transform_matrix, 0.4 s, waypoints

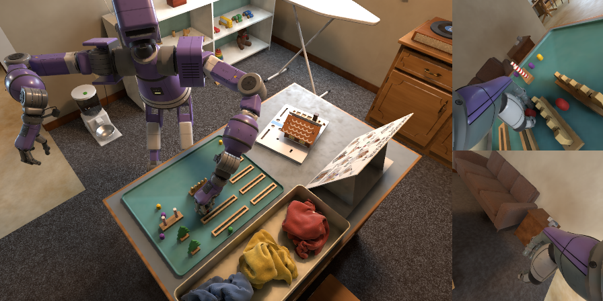R 458 -367 1002, 0 0 -100, 90 -43 0, 34, tips 15 22 125, 24 71 126, 6 71 125, -10 40 66. L 596 245 842, 16 6 -98, -52 86 -3, 15, tips 15 -31 124, 24 -60 125, 6 -60 125, -10 -40 66. Base. Camera 1143 317 1816, -65 1 -76, 1 100 -1
right matrix: 0.427 0.904 0.000 0.458 0.904 -0.427 0.003 -0.367 0.003 -0.002 -1.000 1.002; gripper: 0.034; thumb: 0.015 0.022 0.125; index: 0.024 0.071 0.126; middle: 0.006 0.071 0.125; ring: -0.010 0.040 0.066
left matrix: -0.840 -0.517 0.164 0.596 -0.515 0.855 0.063 0.245 -0.172 -0.032 -0.985 0.842; gripper: 0.015; thumb: 0.015 -0.031 0.124; index: 0.024 -0.060 0.125; middle: 0.006 -0.060 0.125; ring: -0.010 -0.040 0.066
base: 0.000 0.000 0.000

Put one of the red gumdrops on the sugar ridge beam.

right matrix: 0.427 0.904 0.000 0.458 0.904 -0.427 0.003 -0.367 0.003 -0.002 -1.000 1.001
left gripper: 0.000; thumb: 0.015 -0.033 0.123; index: 0.024 -0.057 0.125; middle: 0.006 -0.057 0.125
